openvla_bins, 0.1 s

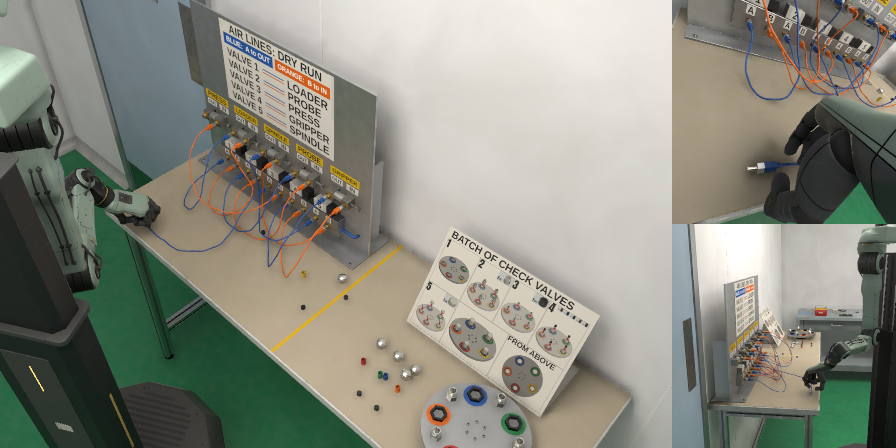R -610 -7 2064, -2 59 81, 99 -12 12, 16, tips 23 32 128, 23 81 131, 8 52 89, -13 49 80. Base. Camera 1464, 0 -71 -70

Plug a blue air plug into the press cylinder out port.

128 129 133 129 127 128 35 128 128 128 128 128 128 128 128 128 128 128 128 128 128 128
